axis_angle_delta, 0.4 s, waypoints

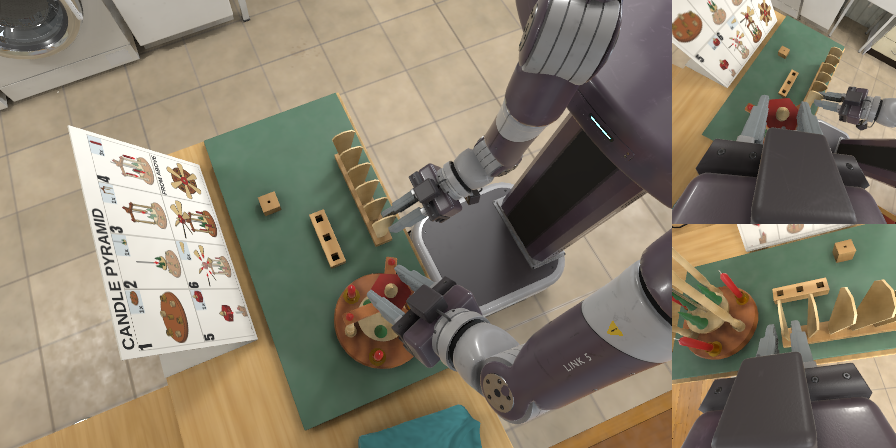R 416 1 103, 80 -2 -60, -2 -100 0, 21. L 508 153 298, 25 -72 -65, -94 -33 0, 43. Camera 610 260 932, -10 -33 -94, -92 39 -4

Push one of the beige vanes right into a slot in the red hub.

right position: 2.2 0.0 -1.7; rotation: 0.88 0.45 0.16 0.3
left position: 0.0 0.0 -0.1; rotation: -0.12 0.15 -0.98 0.5
